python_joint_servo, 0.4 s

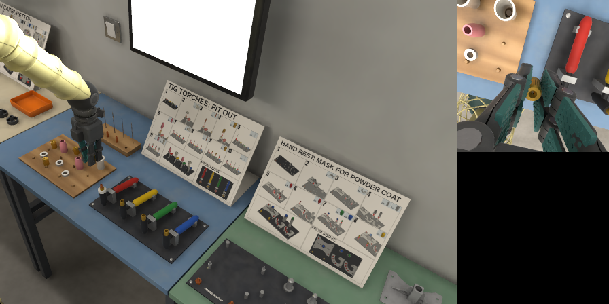R joints 161 3 8 122 -8 -40 13, 599 -173 156, 0 1 -100, 0 -100 -1, 14. Torso joints 555. Base. Camera 21 -1010 1026, 66 39 -64, 57 -81 10
arm.servo_j([2.815, 0.060, 0.141, 2.135, -0.148, -0.693, 0.229])
arm.gripper.move(0.014)
torso.move(0.555)
base.move(0.000, 0.000, 0.000)

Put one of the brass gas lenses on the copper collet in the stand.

arm.servo_j([2.873, 0.120, 0.049, 2.195, -0.200, -0.693, 0.170])
arm.gripper.move(0.009)
